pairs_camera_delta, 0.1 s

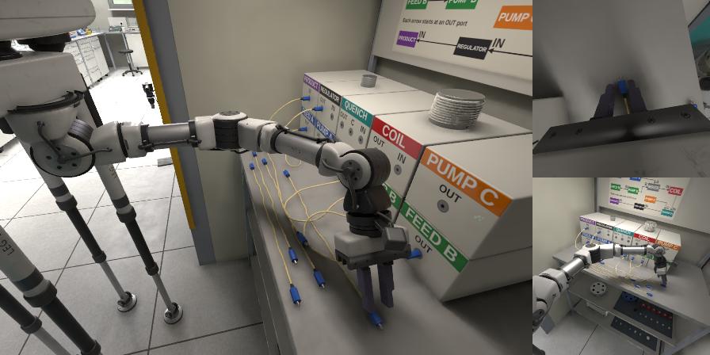R 188 207 416, 13 99 5, -97 14 -20, 24. Base. Camera 454, 0 -83 -56

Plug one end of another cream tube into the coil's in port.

position x=+0 y=+11 z=+6 rotation rx=+0.0 ry=-0.1 rz=-0.3 | base forward=+0 left=+0 turn_left=+0.0
